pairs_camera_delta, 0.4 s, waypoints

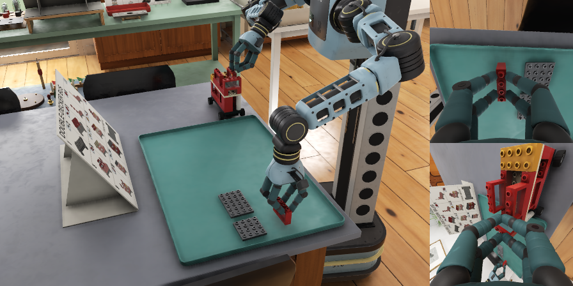R 72 -265 1525, -55 83 1, 71 46 54, 0, tips 19 -4 131, 19 6 130, -19 7 131, -19 -4 131. L 165 148 1065, 3 85 52, -94 19 -27, 9, tips 18 12 129, 19 -13 130, -19 -12 131, -19 13 130. Base. Camera 1510, -3 -85 -52

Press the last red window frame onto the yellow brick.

R: position x=+0 y=+1 z=+1 rotation rx=-0.1 ry=+0.1 rz=-0.1 thumb thumb_x=+0 thumb_y=+13 thumb_z=-7 index index_x=+0 index_y=-18 index_z=-10 middle middle_x=+0 middle_y=-19 middle_z=-10 ring ring_x=+0 ring_y=+19 ring_z=-11 | L: position x=-23 y=-80 z=+8 rotation rx=+0.3 ry=+5.0 rz=+2.7 grip=-9 thumb thumb_x=+0 thumb_y=-20 thumb_z=-10 index index_x=+0 index_y=+33 index_z=-22 middle middle_x=+0 middle_y=+33 middle_z=-22 ring ring_x=+0 ring_y=-33 ring_z=-21 | base forward=+0 left=+0 turn_left=+0.0
